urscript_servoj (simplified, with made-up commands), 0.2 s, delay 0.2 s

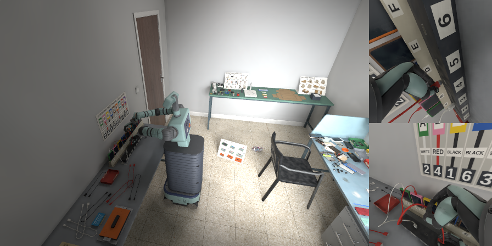R joints 75 26 -49 87 76 -66 95, 557 114 1027, -18 69 -70, 98 17 -8, 0, tips 15 32 90, 16 43 91, 6 37 54. L joints 92 5 -110 60 86 -121 96, 561 73 845, 7 91 -41, -99 11 9, 2, tips 13 -30 104, 14 -46 104, 4 -44 105. Torso joints 236. Base. Camera -360 1462 2147, 18 -81 -55, -98 -22 -1
right: servoj([1.3162, 0.4513, -0.8506, 1.5189, 1.3286, -1.1530, 1.6553])
right: rq_move(255)
right: set_thumb([0.015, 0.032, 0.090])
right: set_index([0.016, 0.043, 0.091])
right: set_middle([0.006, 0.037, 0.054])
left: servoj([1.6026, 0.0846, -1.9117, 1.0547, 1.4990, -2.1162, 1.6790])
left: rq_move(250)
left: set_thumb([0.013, -0.030, 0.104])
left: set_index([0.014, -0.046, 0.104])
left: set_middle([0.004, -0.044, 0.105])
set_torso([0.236])
set_base([0.000, 0.000, 0.0000])

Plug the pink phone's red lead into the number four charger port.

right: rq_move(254)
right: set_thumb([0.015, 0.035, 0.089])
right: set_index([0.017, 0.040, 0.089])
left: servoj([1.6031, 0.1097, -1.8594, 1.0518, 1.5147, -2.0494, 1.4911])
left: rq_move(255)
left: set_thumb([0.012, -0.052, 0.094])
left: set_index([0.016, -0.031, 0.097])
left: set_middle([0.004, -0.036, 0.101])
